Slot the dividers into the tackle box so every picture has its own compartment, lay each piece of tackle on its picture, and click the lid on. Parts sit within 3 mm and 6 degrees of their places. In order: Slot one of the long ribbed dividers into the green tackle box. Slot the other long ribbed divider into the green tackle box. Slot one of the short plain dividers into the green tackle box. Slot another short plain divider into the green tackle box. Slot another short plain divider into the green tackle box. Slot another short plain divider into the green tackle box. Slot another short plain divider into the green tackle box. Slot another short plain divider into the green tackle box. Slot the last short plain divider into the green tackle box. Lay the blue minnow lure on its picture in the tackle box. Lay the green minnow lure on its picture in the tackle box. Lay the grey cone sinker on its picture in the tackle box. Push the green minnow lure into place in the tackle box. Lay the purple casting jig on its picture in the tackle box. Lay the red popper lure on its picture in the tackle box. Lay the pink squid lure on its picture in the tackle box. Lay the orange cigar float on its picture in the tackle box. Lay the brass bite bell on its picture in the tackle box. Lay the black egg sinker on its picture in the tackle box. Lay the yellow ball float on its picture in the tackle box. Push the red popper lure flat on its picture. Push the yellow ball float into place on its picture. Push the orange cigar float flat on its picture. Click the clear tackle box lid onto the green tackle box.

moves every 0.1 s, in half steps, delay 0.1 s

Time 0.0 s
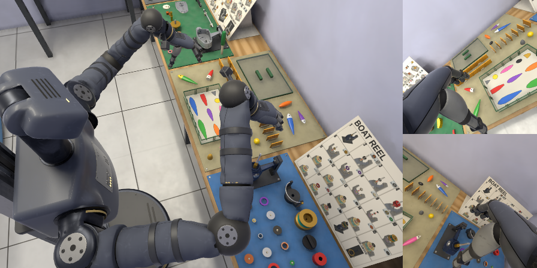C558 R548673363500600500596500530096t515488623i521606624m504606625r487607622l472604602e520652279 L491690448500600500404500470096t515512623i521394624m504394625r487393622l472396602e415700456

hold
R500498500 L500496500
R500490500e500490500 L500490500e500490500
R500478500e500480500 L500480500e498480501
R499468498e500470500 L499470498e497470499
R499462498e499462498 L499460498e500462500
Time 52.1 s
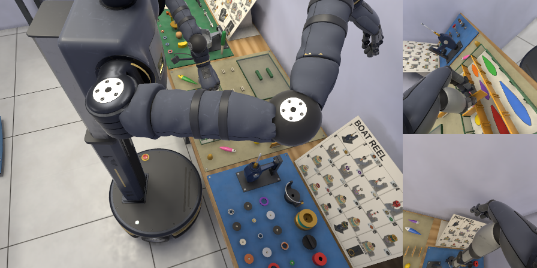C558 R594613384500600500600500499096t515488623i521606624m504606625r487607622l472604602e542593313 L514727436516599501471504596000t515459624i524446625m507446625r490458556l478458551e464644519

L500504500500502500500
L500510500501504502500
L501516502501506502500
L501516502
L497512499
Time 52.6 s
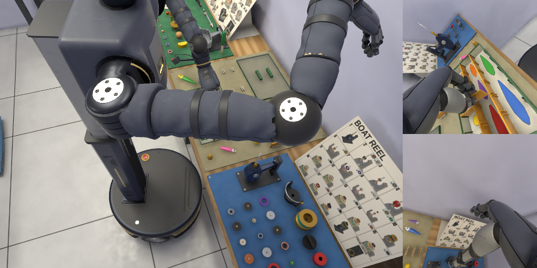C558 R594613384500600500600500499096t515488623i521606624m504606625r487607622l472604602e542593313 L514729436515599501474503596000t515459624i524446625m507446625r490458556l478458551e465645518

L495508498
L496506500499500503500
L501506502497500510500
L505506502495500515500
L510506503494500519500
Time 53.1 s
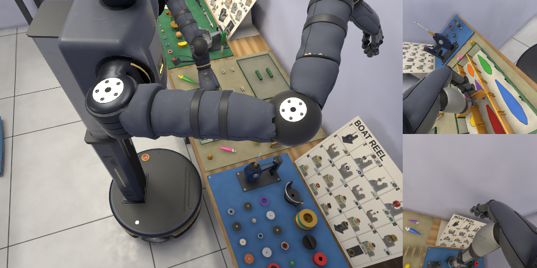C558 R594613384500600500600500499096t515488623i521606624m504606625r487607622l472604602e542593313 L514731436511599499474503596000t515459624i524446625m507446625r490458556l478458551e467645518

L508504503496500517500
L504502500497500510500
hold
hold
hold
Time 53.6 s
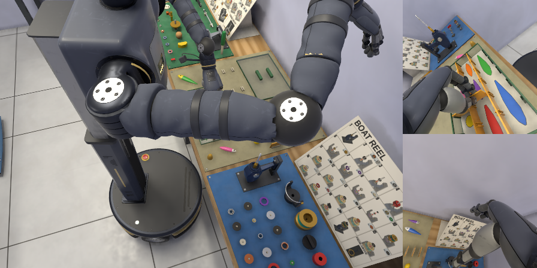C558 R594613384500600500600500499096t515488623i521606624m504606625r487607622l472604602e542593313 L515732436501600497473504596000t515459624i524446625m507446625r490458556l478458551e470646518

hold
L500510500
L500522500499500503500
L500528500
L500528500
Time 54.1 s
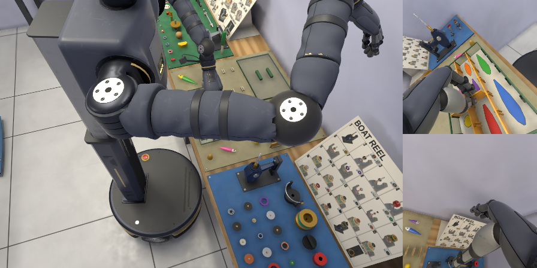C558 R594613384500600500600500499096t515488623i521606624m504606625r487607622l472604602e542593313 L515735436500600496473504596000t515459624i524446625m507446625r490458556l478458551e471647517

L500520500
L500512500
L500506500
hold
hold
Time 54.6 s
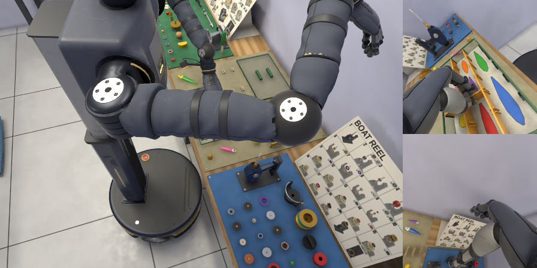C558 R594613384500600500600500499096t515488623i521606624m504606625r487607622l472604602e542593313 L515739436500600496473504596000t515459624i524446625m507446625r490458556l478458551e471649516

L500504500
L500500500
hold
hold
hold
L500500500
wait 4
Lt501493498i499503499m500503499
Lt500501500i500499500m500499500
Lt500502500i500498500m500498500
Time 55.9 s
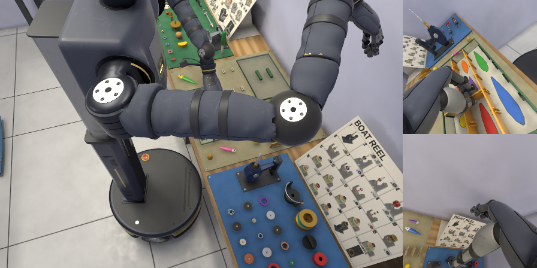C558 R594613384500600500600500499096t515488623i521606624m504606625r487607622l472604602e542593313 L515739436500600496473504596000t515459625i524446625m507446625r490458556l478458551e471649516

Lt500503500i500497500m500497500
Lt500503500i500496500m500496500
Lt500506500i500495500m500495500r500501502l500501502
Li500497500m500497500r500501504l501503503
Lr500503505l501502505
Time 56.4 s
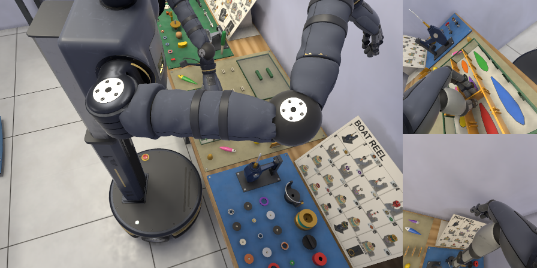C558 R594613384500600500600500499096t515488623i521606624m504606625r487607622l472604602e542593313 L515739436500600496473504596009t515465625i524440625m507440625r490458557l478459552e471649516

Lr500501506l500501503
Ll500500502
L500492500r500499503l500500502
L500478500r500500502
L511462500r500500502
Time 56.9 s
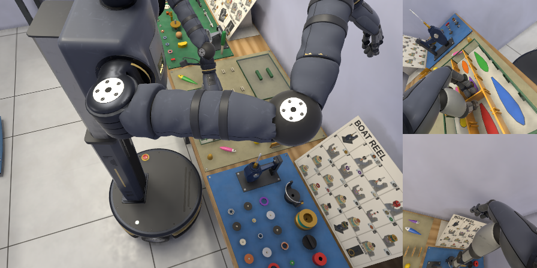C558 R594613384500600500600500499096t515488623i521606624m504606625r487607622l472604602e542593313 L515738437500600496473504596012t515467625i524440625m507440625r490459564l478461557e471649516

L527446498500498500500l500500502
L558448500502498499500r500500501
L592462501
L614478502503498501500l501500501
L620488501
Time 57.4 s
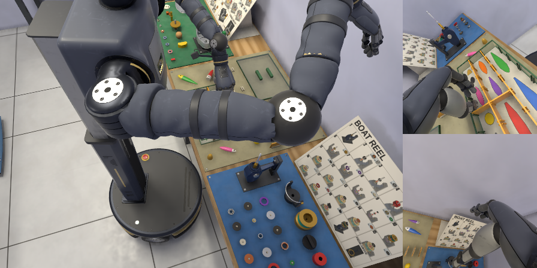C558 R594613384500600500600500499096t515488623i521606624m504606625r487607622l472604602e542593313 L533726437500600497472502596012t515467625i524440625m507440625r490460566l478461559e479649515

L620496501502498499500
L620498501502498499500
L610500501502498499500
L592502499502498499500
L566502500
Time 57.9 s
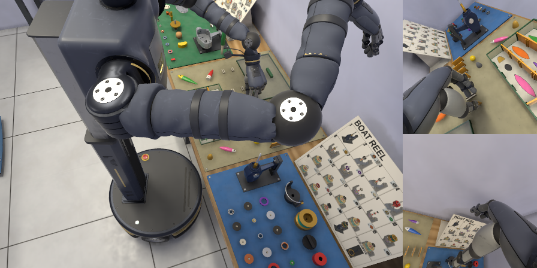C558 R594613384500600500600500499096t515488623i521606624m504606625r487607622l472604602e542593313 L561726437499600498471501596012t515467625i524440625m507440625r490460566l479461559e492657506

L546500502
L524500502502500499500
hold
hold
hold
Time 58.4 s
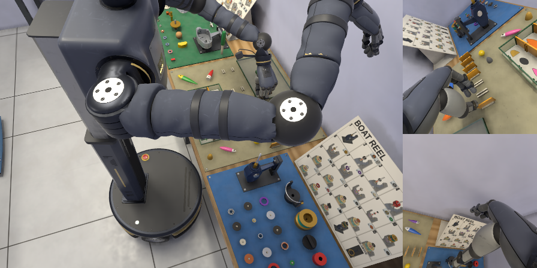C558 R594613384500600500600500499096t515488623i521606624m504606625r487607622l472604602e542593313 L569726437500600499470500596012t515467625i524440625m507440625r490460566l479461559e499659500

L500500500
L500504500
L498514501502498499500
L497528503
L499542503
L499548503500498500500
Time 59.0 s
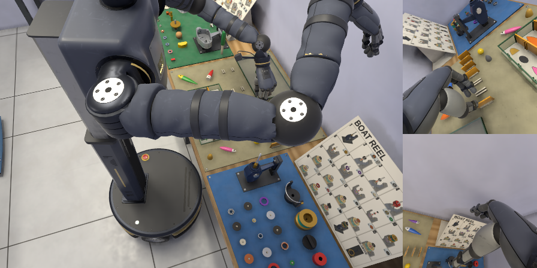C558 R594613384500600500600500499096t515488623i521606624m504606625r487607622l472604602e542593313 L569730438500600500469500595012t515467625i524440625m507440625r490460566l479461559e499661499

L500544500
L500534500
L499522498
L500512500
hold
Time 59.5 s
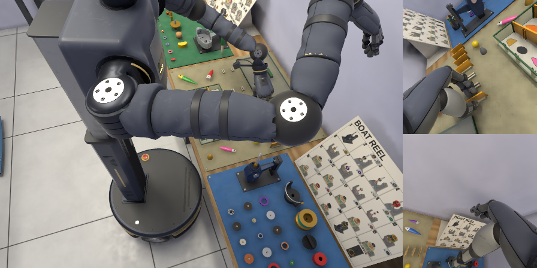C558 R594613384500600500600500499096t515488623i521606624m504606625r487607622l472604602e542593313 L569739438500600500469500595012t515467625i524440625m507440625r490460566l479461559e499664495

hold
Lt500498500i500501500m500501500
Lt500494500i500505500m500505500
hold
Lt500494500i500506500m500505500
Lt500495500i500506500m500506500
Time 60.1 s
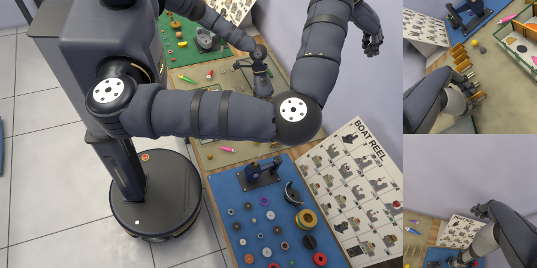C558 R594613384500600500600500499096t515488623i521606624m504606625r487607622l472604602e542593313 L569740438500600500469500595004t515463625i524443626m507444625r490460566l479461559e499664495

L500498500t500498499i500502499m500502499
L500492500t500493497i499503498m499503498r500500499l500500499
L500484500t501487495i498504498m499504497r500500497l500500497
L500472500t502484494i498506498m499506497
L496456501t502486495r500500497
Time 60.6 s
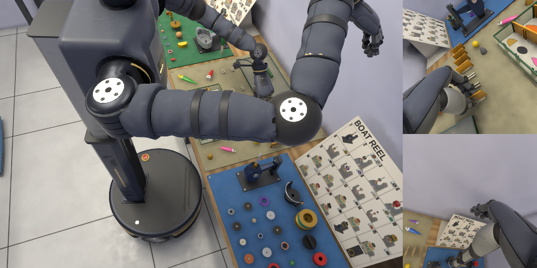C558 R594613384500600500600500499096t515488623i521606624m504606625r487607622l472604602e542593313 L569737438500600500469500595000t515459624i524446625m506446625r490460564l479461558e499663497

L494436500499500498500i499507497r500500497l501499498
L469436508500500496500l501499498e475462548
L431450520502502493500r500500497l501499498
L400470529501502491500m500507497r500500497l500500498
L390486531498500490500
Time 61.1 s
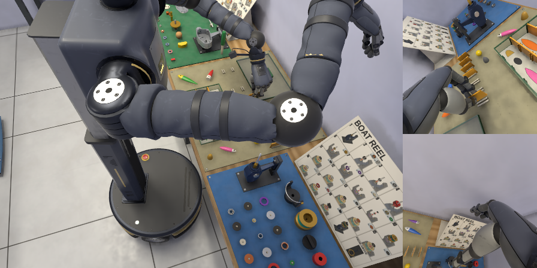C558 R594614384500600500600500499096t515488623i521606624m504606625r487607622l472604602e542593313 L562724440503600501469500595000t515459624i524446625m506446625r491460560l479460555e493655507

L387498530498500490500r499499497l500500498
L389508529501502491500
L401514527502502493500
L417518523500502494500r500499499l500499499
L440518516500502494500
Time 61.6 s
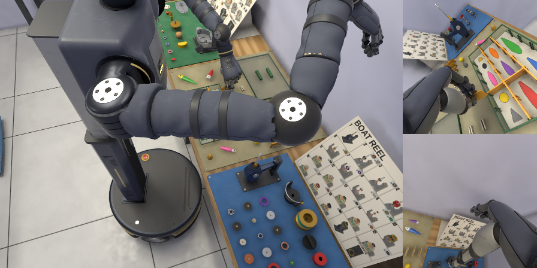C558 R594613384500600500600500499096t515488623i521606624m504606625r487607622l472604602e542593313 L534724448513599501470502595000t515459624i524447625m507446625r490459557l479460552e473639520

L459516511
L479510506r500498499l500499499
hold
hold
L500502500
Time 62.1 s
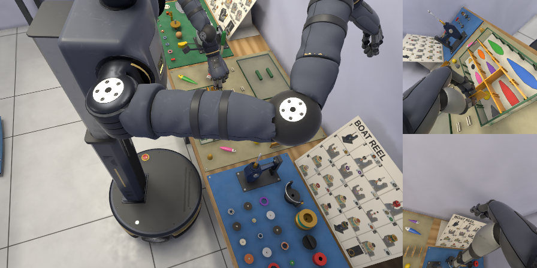C558 R594613384500600500600500499096t515488623i521606624m504606625r487607622l472604602e542593313 L524727451516599501471504596000t515459624i524447625m507446625r490457556l478458551e469634522

L498508501497500499500
L498516501497500497500
L499518503497502497500
L498514501
L498510501500500500500
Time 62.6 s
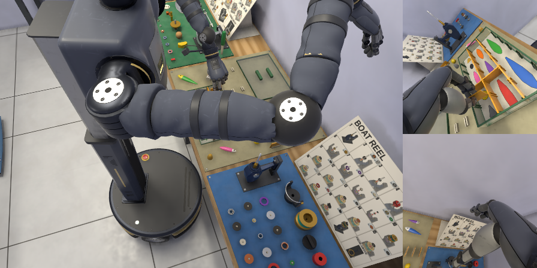C558 R594613384500600500600500499096t515488623i521606624m504606625r487607622l472604602e542593313 L524730451517599499472506596000t515459624i524447625m507446625r490457556l478458551e469636522

L497506499
L500506500500500504500
L503506501496500512500
L507506502494500519500
L507506502494500519500
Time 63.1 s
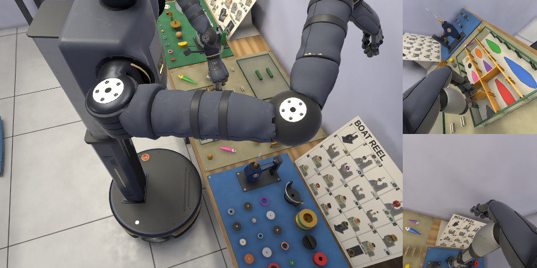C558 R594613384500600500600500499096t515488623i521606624m504606625r487607622l472604602e542593313 L524732451511599497471506596000t515459624i524446625m507447625r490457556l478458551e470637521

L505502502496500512500
hold
hold
hold
hold
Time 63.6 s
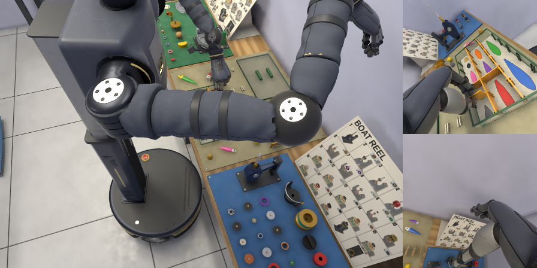C558 R594613384500600500600500499096t515488623i521606624m504606625r487607622l472604602e542593313 L525732451504600495471506595000t515459624i524446625m507446625r490457556l478458551e471639521

hold
hold
hold
L499512498501500497500
L499522498500500496500
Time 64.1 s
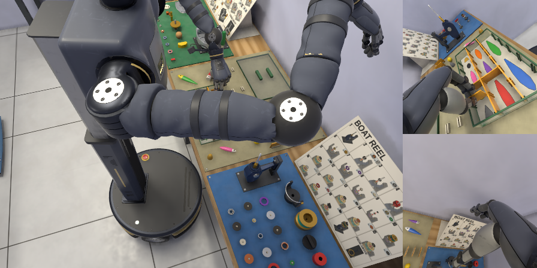C558 R594613384500600500600500499096t515488623i521606624m504606625r487607622l472604602e542593313 L525733451505600495471506595000t515459624i524446625m507446625r490457556l478458551e471640520

L497528499
L498528501
L500522500
L500514500
hold
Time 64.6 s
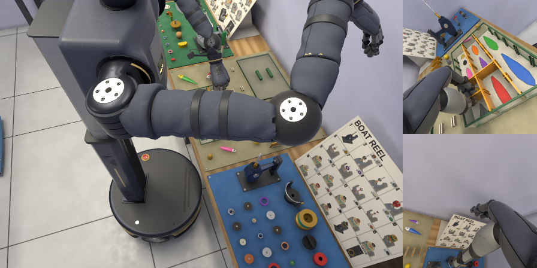C558 R594613384500600500600500499096t515488623i521606624m504606625r487607622l472604602e542593313 L525739451506600495471506595000t515459624i524447625m507447625r490457556l478458551e471643519

hold
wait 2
Lt501493498i499503499m499504498
Lt499500500i500501500m500501500
Lt500502500i500498500m500498500
Lt500503500i500497500m500497500
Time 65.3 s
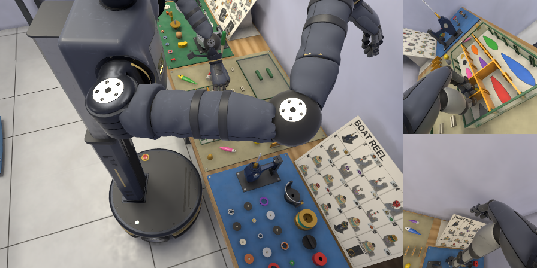C558 R594613384500600500600500499096t515488623i521606624m504606625r487607622l472604602e542593313 L525739451506600495471506595000t515461625i524446625m507446625r490457556l478458551e471644519

Lt500503500i500496500m500496500
Lt500504500i500495500m500495500r500501502l500501501
Lr500504504l501503503
Lt500503500r500501505l500501504
L500500500m499499500r500501503l500501503
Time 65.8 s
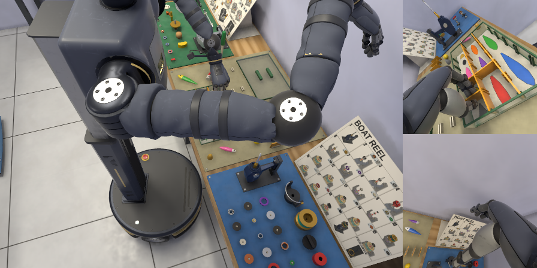C558 R594613384500600500600500499096t515488623i521606624m504606625r487607622l472604602e542593313 L525739451506600495471506595011t515466624i524440625m507440625r490460559l478460553e471644519

Lr500499505l500501506
L500492500
L500476500
L509458490r500500502
L524446474
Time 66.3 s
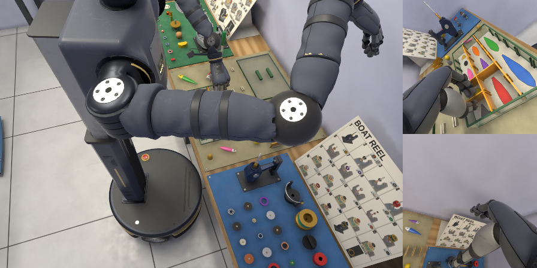C558 R594613384500600500600500499096t515488623i521606624m504606625r487607622l472604602e542593313 L525735451506600495471506595012t515467624i524440625m506440625r490459564l478461559e471641520

L545450449501500502500
L570464424503498503500r500501501e551546470
L587476409
L592486403501500504500
L590492404501500504500
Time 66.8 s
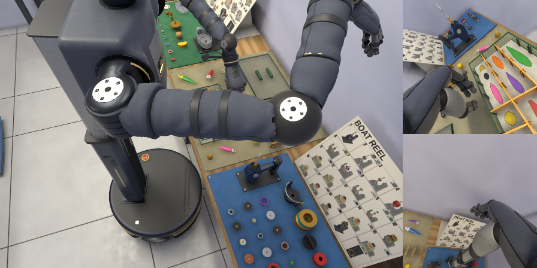C558 R594613384500600500600500499096t515488623i521606624m504606625r487607622l472604602e542593313 L541726434504600497470504595012t515467624i524440625m506440625r490460566l478461559e481649514

L590494404
L590496404503498501500
L589500402
L589500402503500501500
L590500404
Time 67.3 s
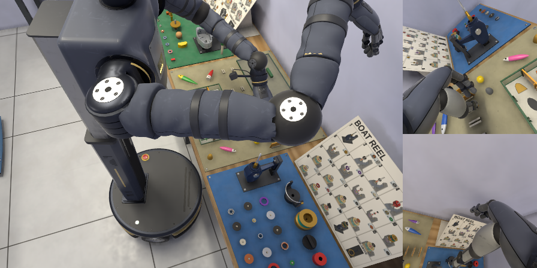C558 R594613384500600500600500499096t515488623i521606624m504606625r487607622l472604602e542593313 L565726408501600498469502595012t515467624i524440625m506440625r490460566l478461559e504665491

L582500411500498500500
L568502425500498500500
L552502444
L535500463502500499500
L520500480
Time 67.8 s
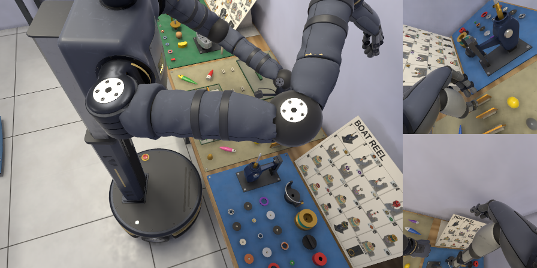C558 R594613384500600500600500499096t515488623i521606624m504606625r487607622l472604602e542593313 L585726387499600500469500595012t515467624i524440625m506440625r490460566l478461559e522665463

hold
hold
hold
hold
L499512503
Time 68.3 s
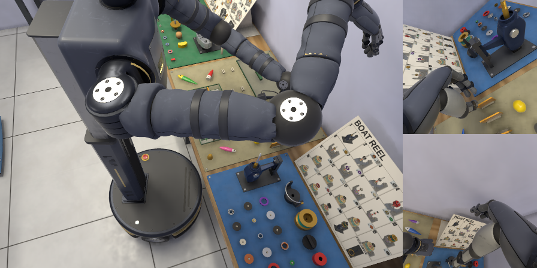C558 R594613384500600500600500499096t515488623i521606624m504606625r487607622l472604602e542593313 L586726386500600500469500595012t515467624i524440625m506440625r490460566l478461559e523665462

L499528503
L499542503
L499548503
L499544503
L498534501
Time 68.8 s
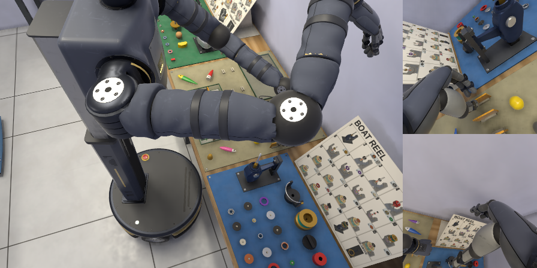C558 R594613384500600500600500499096t515488623i521606624m504606625r487607622l472604602e542593313 L585736387500600500469500595012t515467624i524440625m506440625r490460566l478461559e521668458

L500522500
L500514500
hold
hold
hold
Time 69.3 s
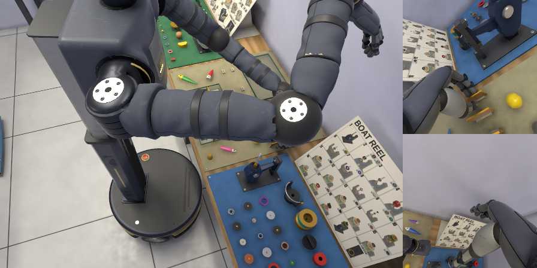C558 R594613384500600500600500499096t515488623i521606624m504606625r487607622l472604602e542593313 L586740387500600500469500595012t515467624i524440625m506440625r490460566l478461559e521669456

Lt500495500i500504500m500505500
hold
Lt500495500i500504500m500505500
Lt500495500i500504500m500505500
Lt500495500i500504500m500505500
Lt500497500i500505500m500502500
